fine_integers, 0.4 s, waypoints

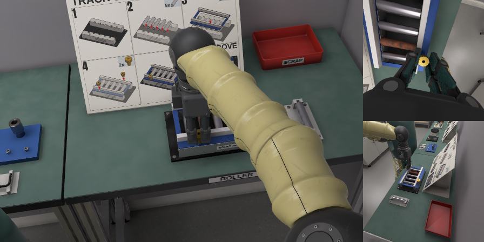R 619 -27 933, 0 -1 -100, -61 -79 1, 22. Camera 219 -543 1700, 38 55 -74, 77 -63 -7
61906,-2731,93285,29640,-10057,63,2221

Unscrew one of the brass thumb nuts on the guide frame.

61821,-2784,93266,31310,-285,62,35
